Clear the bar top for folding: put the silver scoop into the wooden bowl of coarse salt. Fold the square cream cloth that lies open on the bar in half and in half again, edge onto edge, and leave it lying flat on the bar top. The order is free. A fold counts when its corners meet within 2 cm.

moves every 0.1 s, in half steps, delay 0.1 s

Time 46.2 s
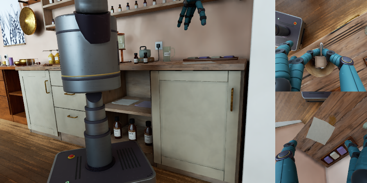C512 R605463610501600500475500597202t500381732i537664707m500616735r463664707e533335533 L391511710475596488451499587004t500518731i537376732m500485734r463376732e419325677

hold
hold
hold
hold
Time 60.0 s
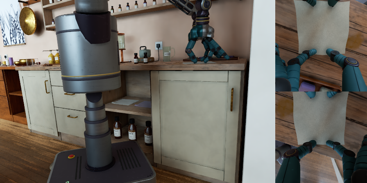C512 R609524585504597522598500481040t500465732i537664707m500534735r463664707e546351531 L618525633494597478402498519039t500536732i537336706m500468734r463336707e528382643

hold
Rt500506500m500497501 L495510495t500495500m500504501
Rt500510500m500489500 Lt500489500m500510500
R498508498t500506498i500499501m500491497r500499501 Lt500490497i500504504m500515495r500502502
Rt500517494i500495504m500474490r500495504 Lt500480493i500510508m500531488r500507506
Rt500526490i500490508m500462483r500490508 Lt500472489i500510508m500540481r500512510
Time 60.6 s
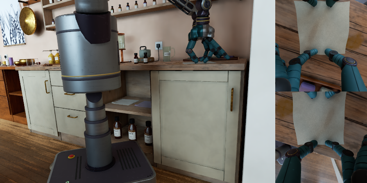C512 R609524585504597522598500481024t500472731i537664707m500524733r463664707e546352531 L617525632493597478402497519019t500527731i537337708m500480732r463337708e528382643

Rt500526490i500490508m500466484r500490508 Lt500477490i500510508m500529486r500511509
R498496498500500500500t500519493i500490508m500478491r500490508 L498496498500500500500t500483494i500510507m500519492r500510508
R498496498t500518493i500490507m500478490r500490507 Lt500483494i500510507m500520492r500510507
Rt500518493i500489507m500477490r500489507 Li500511507m500520491r500509506
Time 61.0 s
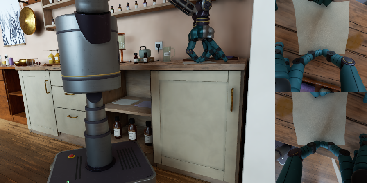C512 R609525585503597522598501481000t500484727i537651717m500506727r463651717e546352531 L618526632492597478402496519000t500517727i537352719m500495726r463350719e528383643

Ri500489507m500476488r500489507 Lt500482493i500511507m500521490r500506504
Ri500489507r500489507 Lt500482492i500511506m500521489r500507504
Rt500490503i500499501m500516507r500499501 Lt500508503i500501501m500483507r500499499
R498500498t500489503i500521485m500518507r500513491 L497502497t500510503i500479486m500482507r500480484
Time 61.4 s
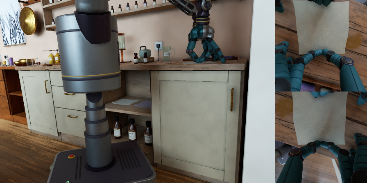C512 R609525585504597522598501481000t500485728i537639725m500506727r463639725e546352531 L617526632492597478402497519000t500516729i537363726m500494727r463358724e528382643

R498504500t500489503i500526481r500518488 L497506497t500510503i500479486m500483507r500478483
R498506500t500491503r500521484 L495508497t500510503i500481486r500481484
Rt500493503i500508493m500505502r500514488 Lt500508503i500488490r500492494
R496508499t500497501i500501499m500498500r500506495 L495510497m500493503r500498498
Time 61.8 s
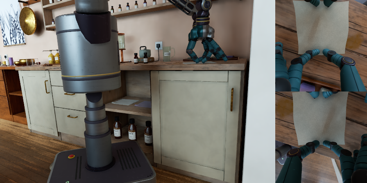C512 R609525585504597522598500481013t500479730i537661709m500520733r463656714e546352531 L618525632493597478402497519011t500521730i537343713m500482733r463338708e528382643

Rt500503499i500492507m500490497r500494505 Lt500507504m500492503
Rt500509497i500490508m500482493r500490508
Rt500509497i500490508r500490508 Lt500508504m500492503
R502506498t500493504i500508493m500512505r500508493 Lt500507504m500493503
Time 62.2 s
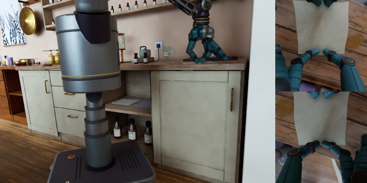C512 R609525585503597522598501481001t500481728i537657713m500510730r463656713e546352531 L618525632493597478402497519013t500522731i537338708m500481733r463336706e528383642

R503498497t500491505m500515506 L493504497t500508504m500493504
R503488497t500490506i500509492 L493494497t500509504m500492504
R498488498t500484504m500512502 L495492497t500514503m500486503
R496490499t500479502m500514501 Lt500519501m500481501
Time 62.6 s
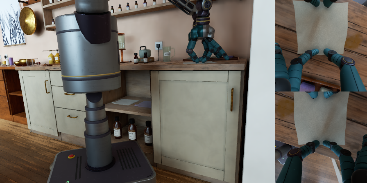C512 R609524585503597522598501481015t500477732i537663707m500520734r463663707e546351531 L618524632492597478402497519021t500527734i537338708m500477736r463336706e528382642

Rt500487499m500513500 Lt500510498m500479499
Rt500495499 Lt500503497m500484499
Rt500500499 Lm500494499
Rt500501499 Lt500498499m500506499
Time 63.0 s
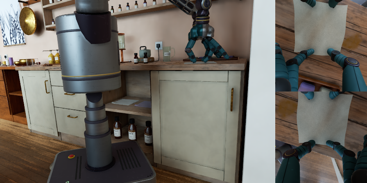C512 R609523585504597522598501481046t500460733i537664706m500535735r463664707e545350531 L617524632492597478402497519056t500540733i537338708m500456736r463336706e528381643

Lm500510499
hold
hold
hold
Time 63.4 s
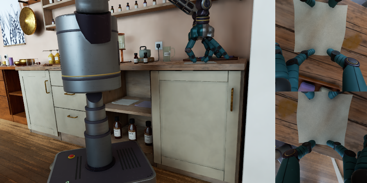C512 R609523585504597522598501481046t500462732i537664706m500536734r463664707e545350531 L617524632492597478402497519047t500539732i537338708m500463735r463336706e528381643

R500500498 L498498498
R499504496 L498502498
R499506494 L498506500
R499508496 L498510500
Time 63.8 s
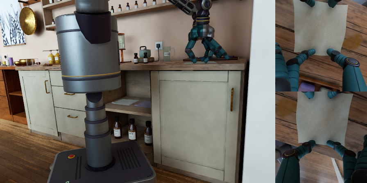C512 R609524585504597522598500481045t500462732i537664706m500535734r463664707e546351531 L618525632493597478402497519046t500539732i537338708m500464734r463336706e528382643

R498510498 L496512501
hold
Rm500501501
hold
Lm500499502
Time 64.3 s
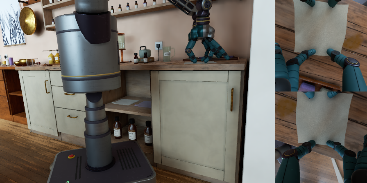C512 R610524585504597522598501481045t500461732i537664706m500535734r463664707e546352531 L618525632493597478402497519046t500539732i537338708m500465734r463336706e528382643

hold
Rm500502502 L496510501
Lm500498502
L494508501
Lm500497502
R497508497m500503502 L494510501
Rt500501501 Lt500500499m500497502
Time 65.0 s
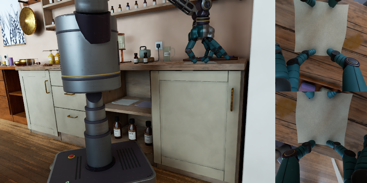C512 R610524585504597522598500481045t500461732i537664706m500534734r463664707e546352531 L618525632494597478402498519045t500539732i537338708m500465734r463336706e528382643

Rm500504502
Lm500496502
Rt500501500
Rm500504501 Lt500500501
R498504498 L496504501m500495502
R498494498m500505502 L496494501
R498488498 L496488501
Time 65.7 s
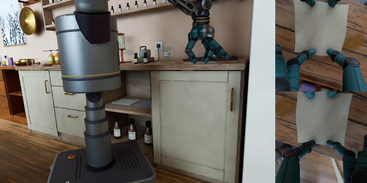C512 R610524585504597522598500481045t500462732i537664706m500535735r463664707e546351530 L618525632494597478402498519045t500539732i537338708m500465734r463336706e528382643

R498484498m500504501 L498486498
R496488501502504500500m500499499 L507488494500504500500m500501500
R499492504504512499500m500497499 L521492491498512498500m500503499
R499500504502514500500m500497499 L521500493498512498500
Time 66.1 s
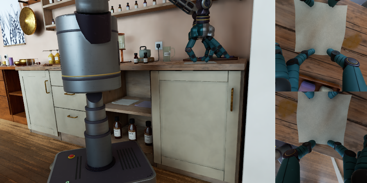C512 R609522585505597523598501478048t500462732i537664706m500538736r463664707e545349530 L619523632493597478402498522049t500539732i537338709m500462736r463336706e529383642

R500506502t500500499m500498499 L510508498500506500500m500502499
R498510500 L500512498
R500512498 L497512497
R498508498t500499500 L496508499
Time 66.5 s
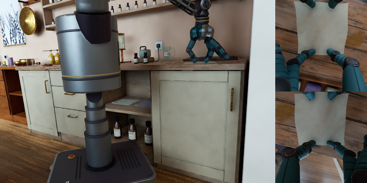C512 R610524586506597523596501474045t500462731i537664706m500535734r463664707e545351531 L622525631492597477403498526045t500538732i537338709m500465734r463336706e530387641

hold
hold
Rt500499501
R498508498 L496508499
Rm500502501 Lm500499501
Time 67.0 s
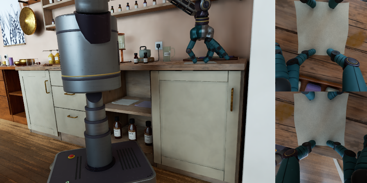C512 R610524586506597523596500474044t500462731i537664706m500535734r463664707e545351531 L622525631492597477403498526045t500538732i537338709m500465734r463336706e530387641

hold
Rm500502502 L496510499
R496510499 Lm500498501
Rt500499501m500503502 Lt500500499
hold
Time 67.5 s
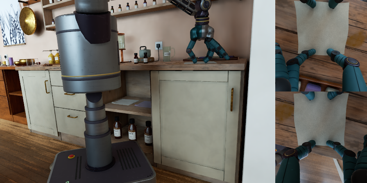C512 R610524586506597523596500474044t500462732i537664706m500534734r463664707e546351531 L622525631492597478403498526045t500538732i537338709m500465734r463336706e530387641

hold
Rm500504502
hold
Rt500503500m500498501 L496508499t500496499i500499499m500506499r500502502
R496510499t500505500m500496500 Lt500487497i500503503m500520494r500506505
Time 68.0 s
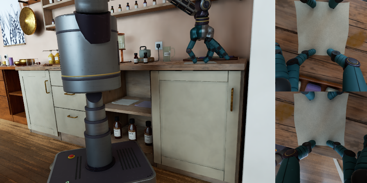C512 R610524586506597523596500474044t500462732i537664706m500535734r463664707e546351531 L622525631493597477403499526046t500539731i537338709m500465734r463336706e530387641

R496508499m500495500 Lt500477493i500507506m500535487r500509508
Rt500506500m500495500 Lt500473491i500511509m500537484r500510508
Rt500506500m500495500 L497504497t500477492i500511509m500526489r500510508
R498496498m500495500 L498496498500500500500t500483495i500511508m500516495r500510507
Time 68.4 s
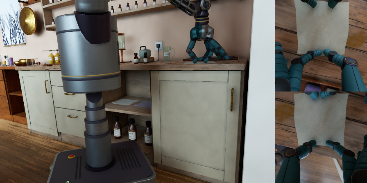C512 R610524586506597523596501474038t500465732i537664706m500531734r463664707e545351531 L621526631492597477403498526000t500520726i537345714m500496723r463344714e530388641

Rt500506499m500495500 Li500508506r500511507
Rt500506500m500495500 Lt500483494i500504503m500518493r500511507
R498498498t500505500m500495500 Lt500481493m500520491r500511507
Rt500505500m500495500 Li500500499r500511506
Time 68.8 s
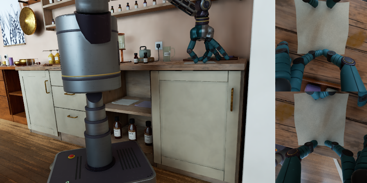C512 R610524586505597523596501474026t500471732i537664706m500526734r463664707e545351531 L621526632491597477403497526000t500518727i537358724m500496725r463357722e530388641

Rt500505500m500495500 Lt500482493i500502501m500519491r500511506
Rt500505500m500495500 Lt500487495i500508505m500513495r500511506
Rt500505500m500495500 Lt500493497i500511506m500506498r500511506
Rt500505500m500495500 Lt500498499i500511506m500498502r500511506
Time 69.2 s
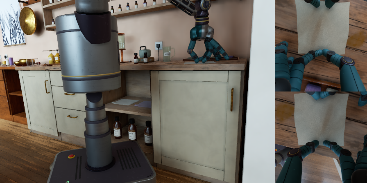C512 R610524586506597523596501474013t500478732i537664706m500519734r463664707e545351531 L622525631492597478403498526000t500518729i537362727m500495727r463366728e530387641

R500500498t500505500m500495500 Lt500503500i500511506m500491504r500511505
R500504500t500505500m500495500 L493506497t500507502i500507503m500485506r500512505
R500506500t500505500m500495500 Li500496497r500506503
R500508500t500505500m500495500 L493508497t500496499i500488492m500508497r500495498
